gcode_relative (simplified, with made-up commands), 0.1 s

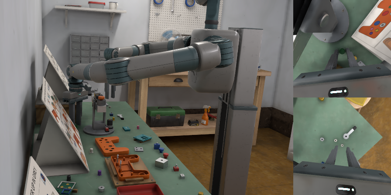R 544 -349 73, 0 0 -100, -74 -68 0, 36. L 692 44 20, 0 0 -100, 54 84 0, 34. Base. Camera 478 1505 503, -8 -97 -22, -100 7 6

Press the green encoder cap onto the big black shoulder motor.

G4 P0
